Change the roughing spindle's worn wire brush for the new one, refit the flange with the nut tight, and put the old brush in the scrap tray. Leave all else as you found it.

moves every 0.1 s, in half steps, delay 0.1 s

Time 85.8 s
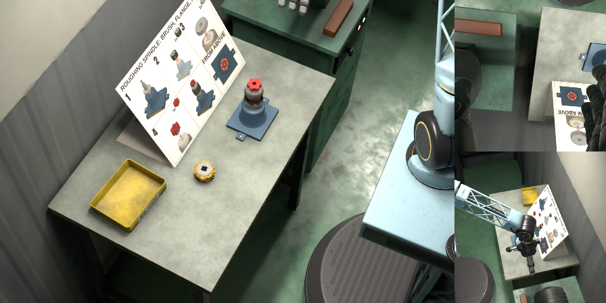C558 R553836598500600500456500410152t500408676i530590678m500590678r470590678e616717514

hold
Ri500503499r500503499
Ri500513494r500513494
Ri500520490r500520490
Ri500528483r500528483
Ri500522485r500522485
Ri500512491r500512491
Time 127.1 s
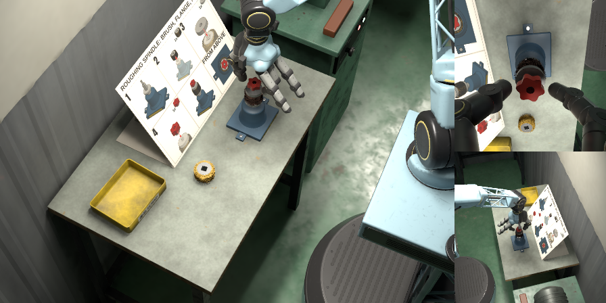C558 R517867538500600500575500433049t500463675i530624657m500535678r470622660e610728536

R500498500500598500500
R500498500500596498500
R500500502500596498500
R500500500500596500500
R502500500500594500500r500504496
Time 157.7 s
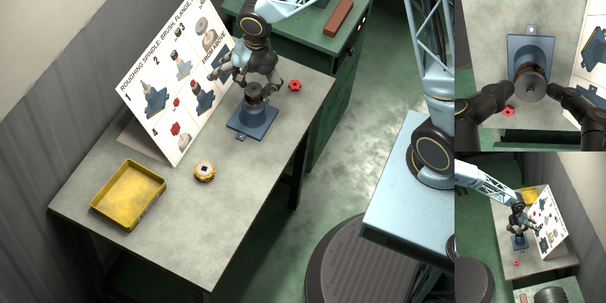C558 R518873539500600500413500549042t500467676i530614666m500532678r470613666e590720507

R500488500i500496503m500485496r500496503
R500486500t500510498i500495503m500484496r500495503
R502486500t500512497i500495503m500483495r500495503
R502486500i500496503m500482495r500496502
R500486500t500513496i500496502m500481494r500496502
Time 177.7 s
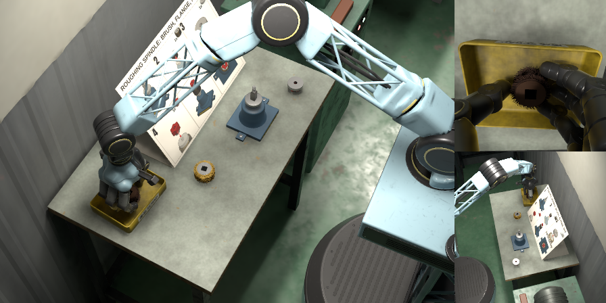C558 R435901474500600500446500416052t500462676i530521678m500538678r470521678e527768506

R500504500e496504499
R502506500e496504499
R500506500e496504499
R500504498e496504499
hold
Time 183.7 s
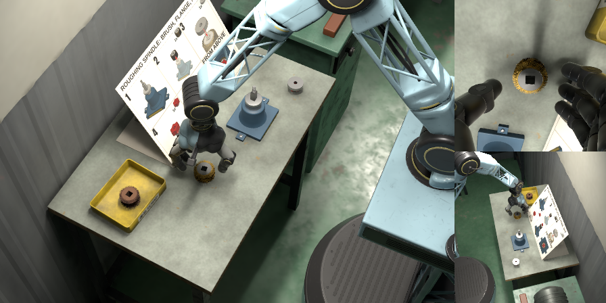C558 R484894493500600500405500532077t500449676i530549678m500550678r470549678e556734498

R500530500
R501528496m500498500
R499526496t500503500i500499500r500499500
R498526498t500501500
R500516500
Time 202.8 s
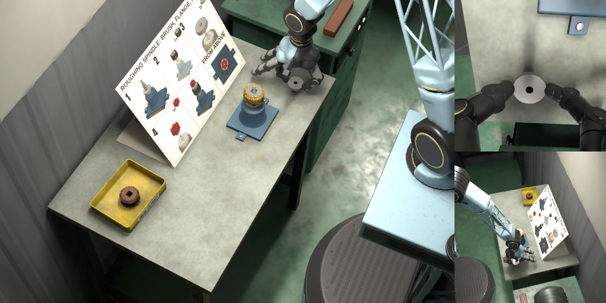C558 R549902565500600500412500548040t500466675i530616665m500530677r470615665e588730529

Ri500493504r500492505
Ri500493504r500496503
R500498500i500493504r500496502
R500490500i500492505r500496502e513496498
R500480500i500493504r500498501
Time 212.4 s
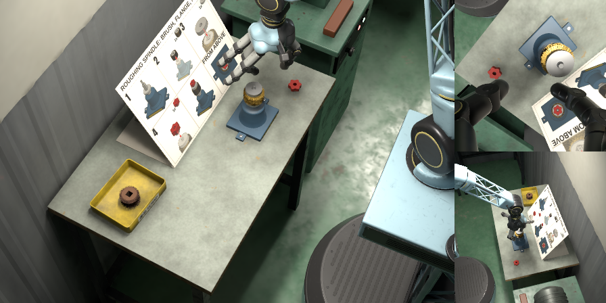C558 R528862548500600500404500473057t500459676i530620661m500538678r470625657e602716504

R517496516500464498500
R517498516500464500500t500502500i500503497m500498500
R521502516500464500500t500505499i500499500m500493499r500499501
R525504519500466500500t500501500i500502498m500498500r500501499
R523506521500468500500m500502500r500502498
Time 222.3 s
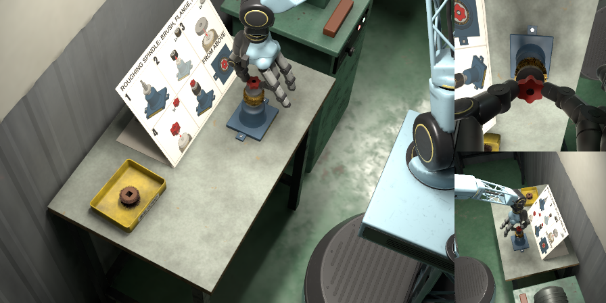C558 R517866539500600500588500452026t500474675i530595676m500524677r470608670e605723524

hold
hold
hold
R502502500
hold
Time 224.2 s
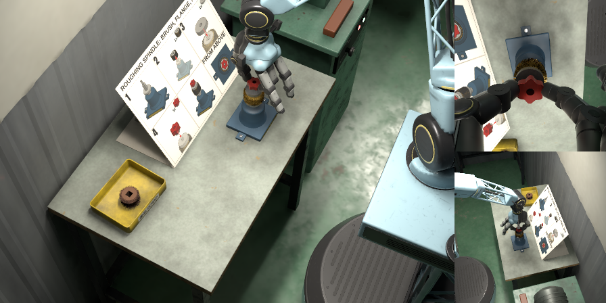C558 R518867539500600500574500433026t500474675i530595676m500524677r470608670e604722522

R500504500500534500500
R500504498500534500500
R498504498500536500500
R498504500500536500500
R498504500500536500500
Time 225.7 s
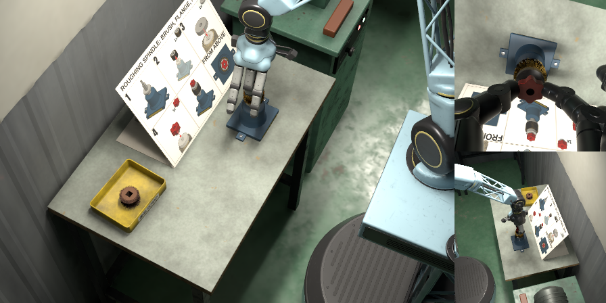C558 R518867539500600500458500409026t500474675i530595676m500524677r470608670e598719510

R498504502500590500500
R498504502500590500500
R498504502500590500500
R499504504500590500500
R499504504500590500500
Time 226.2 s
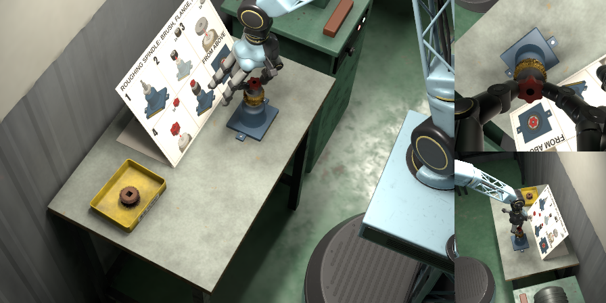C558 R518867538500600500404500472026t500474675i530595676m500524677r470608670e594718505

R499504504500592500500
R499504504500592500500
R501504504500590498500
R502504502500590498500
R502504502500590500500
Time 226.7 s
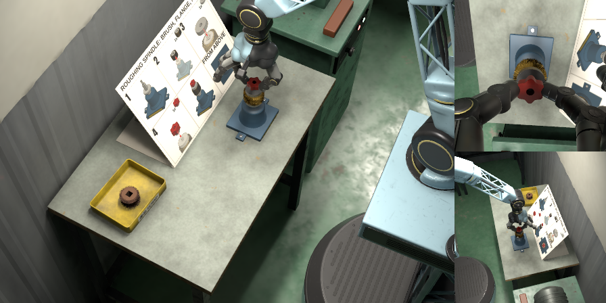C558 R518867538500600500415500553026t500474675i530595676m500524677r470608670e591718500

R502504502500592500500
R502504502500592500500
R502504502500590500500
R504504503500590500500e491500492
R502502502500590498500
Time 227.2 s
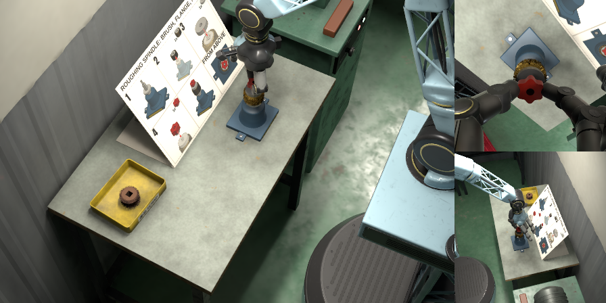C558 R517867538500600500484500599026t500474675i530595676m500524677r470608670e589717495

R502502500500590498500
R502502500500590500500
R504502501500592500500
R504502501500592500500
R504502499500590500500
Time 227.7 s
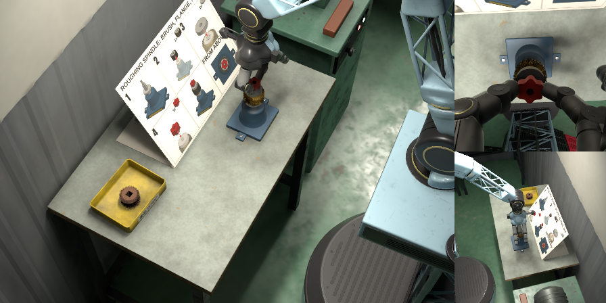C558 R517867539500600500563500578026t500474675i530595676m500524677r470608670e586717492

R502502498500590500500
R502502498500590500500
R502502498500590500500
R500504498500588500500
R500504498498564500500
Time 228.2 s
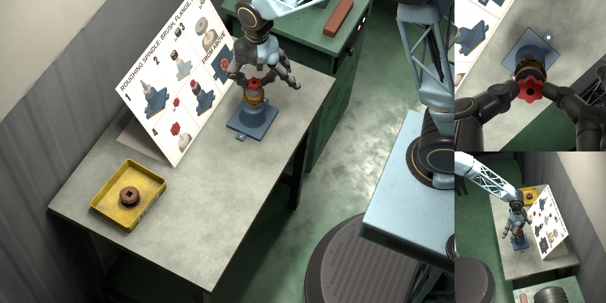C558 R518867539500600500600500504026t500474675i530595676m500524677r470608670e583718487

R500502498500528500500
R500502498500506500500
hold
Rt500522491m500465484
Rt500510497m500483495
Rt500499500m500499500
Rm500501500
hold
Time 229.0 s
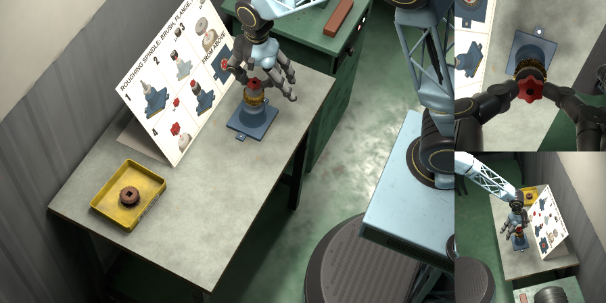C558 R518867539500600500597500476028t500473676i530595676m500524678r470608670e582718486

Rt500499500
Rt500498500i500502499m500501500r500501499
Rt500494500i500507497m500505500r500504497
Rt500490500i500518490m500511500r500507495
Rt500492500i500520488m500508500r500515489
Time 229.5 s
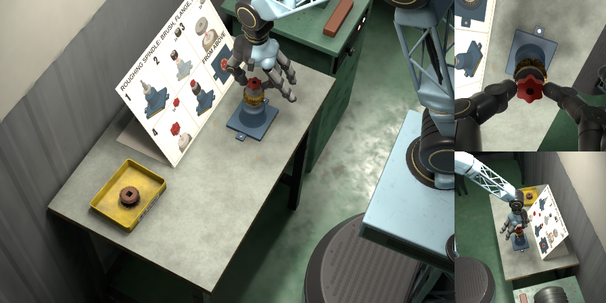C558 R518868539500600500597500476036t500469676i530599674m500529678r470607671e582718486

Ri500519487r500513490
Rt500499500i500513491r500507495
Rr500505496
R500500500500488500500i500504497r500505495
R500500500500472500500i500502498r500505495
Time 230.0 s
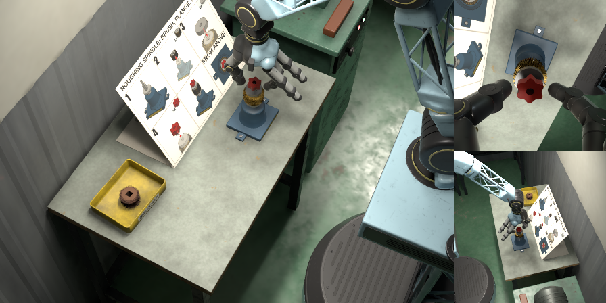C558 R518867539500600500597500477049t500463676i530623659m500535678r470620661e582718486

R500498500500450500500
R500498500500426500500
R502500500500414500500
R502500500500410500500
R500500498500410500500e516498521
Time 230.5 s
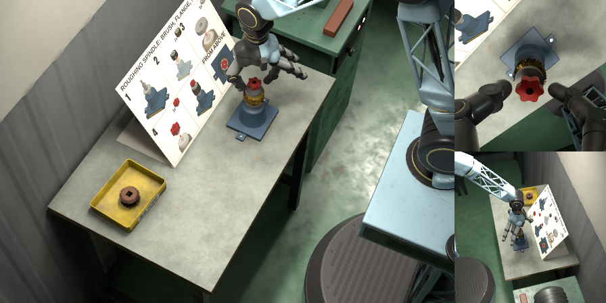C558 R518867539500600500593500537049t500463676i530625657m500535678r470624657e584718488

R498498500500412500500
R500500502500414500500
R500500500498414500500
R500500498498414500500
R500500500500414500500
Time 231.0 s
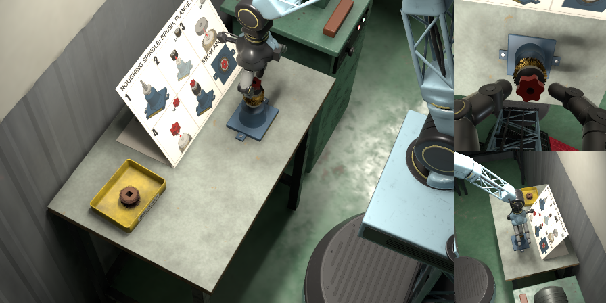C558 R518867539500600500535500594049t500463676i530625657m500535678r470624657e587717493

R500500500500414500500
R500500500500416500500
R500500502500416500500
R500500500500414500500
R502500500498414500500
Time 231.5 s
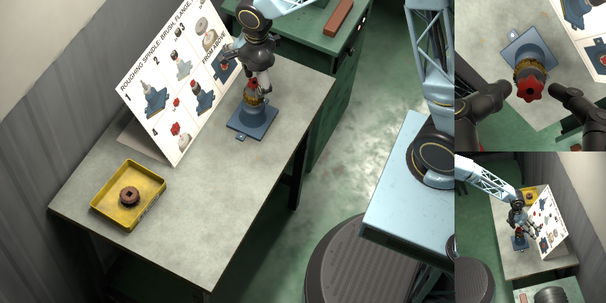C558 R518867539500600501456500590049t500463676i530625657m500535678r470624657e589717497

R502500500498414500500
R500500502500414500500
R500500500500414500500
R502500500500412500500
R502500500500412500500
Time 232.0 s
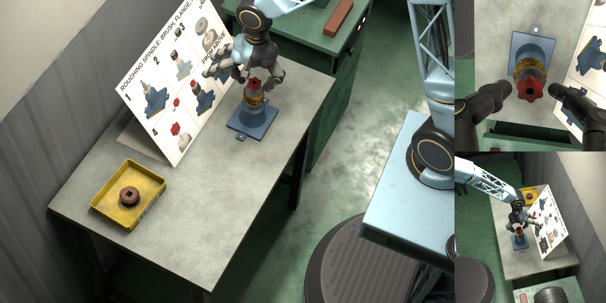C558 R518867539500600500404500528049t500463676i530625657m500535678r470624657e592718501

R500500500500412500500
R498500500498410500500
R500500500498410500500
R502500500500412500500e516504525
R502500500500412500500
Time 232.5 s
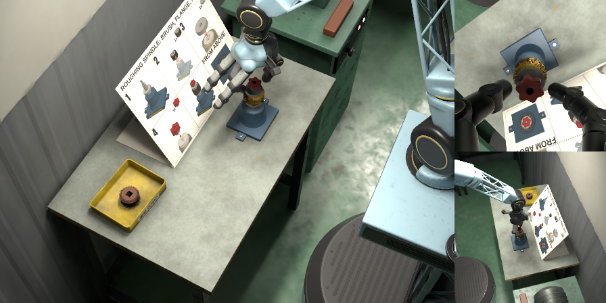C558 R518867539500600500416500446049t500463676i530625657m500535678r470624657e594718506

R500500502500410500500
R498500502500410500500
R500500500500412500500
R502500500500412500500
R502500500500410500500
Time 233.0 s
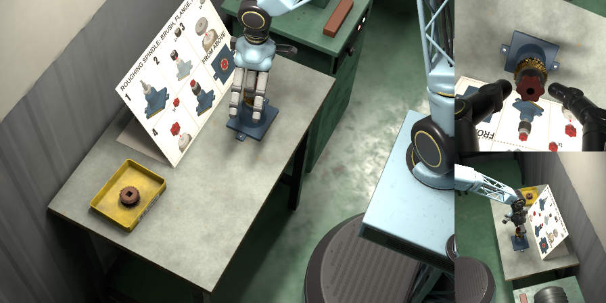C558 R518867539500600500485500401049t500463676i530625657m500535678r470624657e598719512

R500500500500408500500
R498500500500408500500
R498500500498408500500
R500500500498406500500
R502500500500404500500
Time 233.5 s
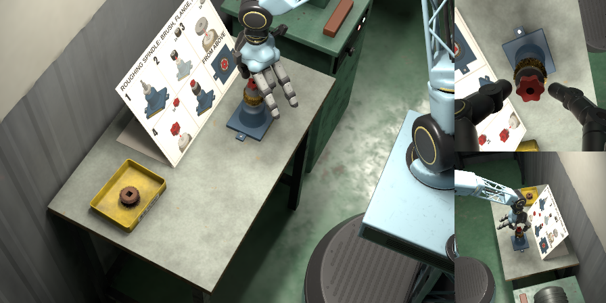C558 R518867539500600500567500425049t500463676i530625657m500535678r470624657e602721520

R500500500500404500500
R500500500500430500500
R500502502500468502500
hold
hold
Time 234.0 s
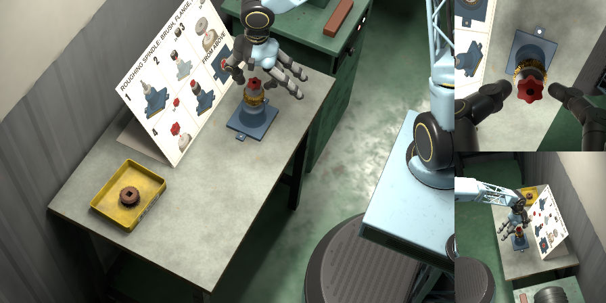C558 R518867539500600500597500477049t500463676i530625657m500535678r470624657e606724528

R500500500t500504500m500496500
Rt500505500m500495500
Rm500495500
Rt500505500m500495500
Rt500505500m500495500
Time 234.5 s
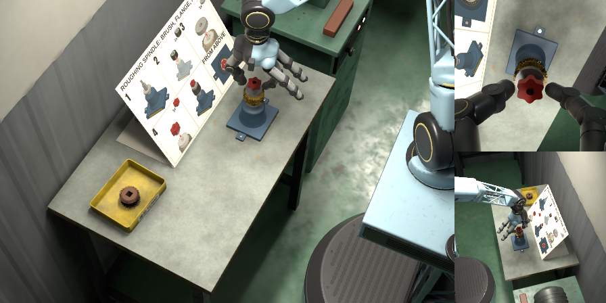C558 R518867539500600500597500476040t500467676i530625657m500530678r470624657e606724527

Rm500495500
Rt500505500m500495500
Rt500504500m500495500
Rt500501500m500501500
Rt500509497i500497503m500485495r500497503
Rt500518493i500493506m500471487r500495505
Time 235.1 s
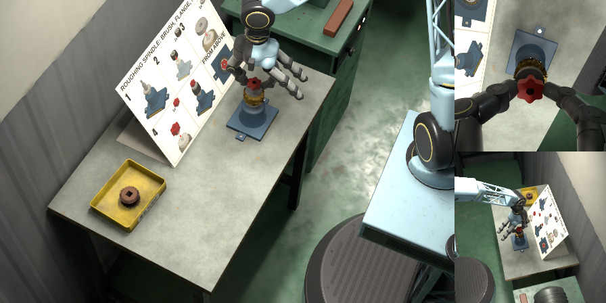C558 R518867539500600500597500476031t500472676i530625657m500526678r470624657e606724527

Rt500525490i500493506m500461482r500493506
Ri500492506m500463482r500492506
Ri500492506r500492506
Ri500492506r500492506
Ri500492505r500492505
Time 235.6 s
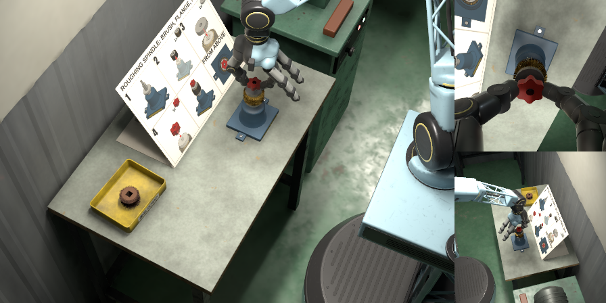C558 R518868539500600500597500476026t500474675i530614666m500523677r470614665e606724528

Ri500492505r500492505
R500498500500510500500i500492505r500492505e503502507
R500500500500526500500i500492505r500492505e501502504
R500500500500550500500r500492504
R500500500500576500500
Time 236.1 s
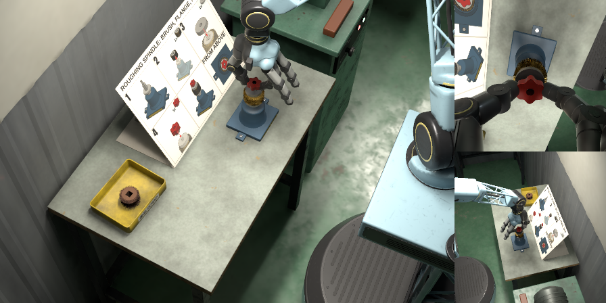C558 R518868539500600500593500463026t500474675i530602674m500524677r470602673e606724528

R500500500500592500500
R500500500500596500500r500496502
R500500500500596500500
R500500500500594500500
R500500500500592500500
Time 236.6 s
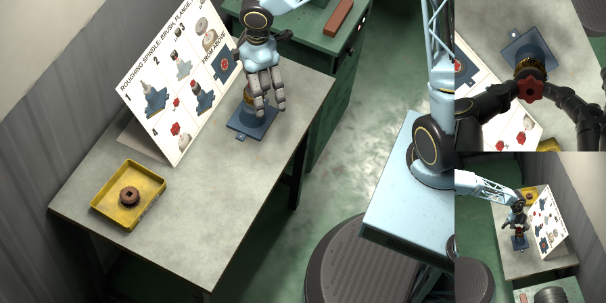C558 R518868539500600500532500405026t500474675i530600675m500524677r470595676e601721519

R500500500500592500500
R500500500500592500500
R498500500500592498500
R498500500500592498500
R500500500500590500500
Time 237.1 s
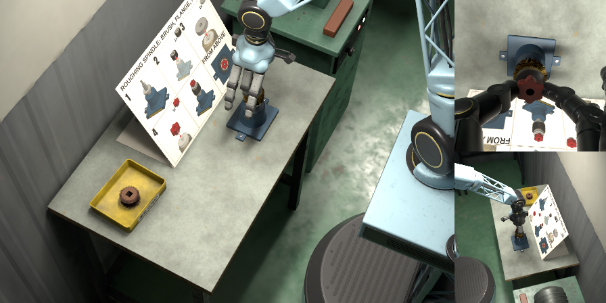C558 R518868539500600500448500415026t500474675i530600675m500524677r470594677e597719511

R500500500500588500500
R500500500500588500500
R500498500500588500500
R500498500500588500500
R500498500500588500500
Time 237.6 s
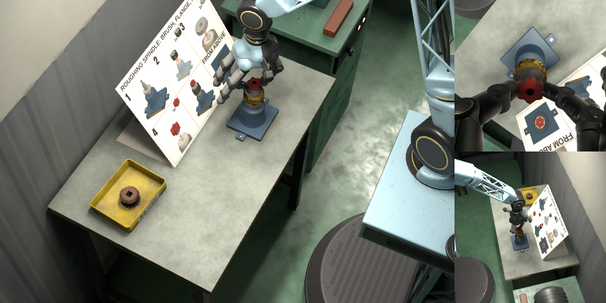C558 R518868539500600500402500482026t500474675i530600675m500524677r470594677e594718505

R500498500500588500500
R500498500500588500500
R500498500500588500500
R502498500500588500500
R502498500500586500500
